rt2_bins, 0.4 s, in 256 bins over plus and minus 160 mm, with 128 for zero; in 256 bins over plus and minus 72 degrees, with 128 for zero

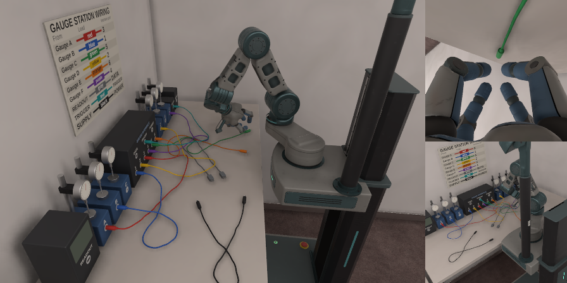R 293 -269 931, -49 -57 -67, 24 -82 52, 28, tips 0 -24 158, 24 0 157, 0 23 157, -24 0 158. Base. Camera 287 956 1566, 11 -85 -52, -99 -13 0

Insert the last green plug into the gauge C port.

0 117 107 112 129 128 118 210 128 128 128 128 128 128 128 128 128 128 128 128 128 128 128
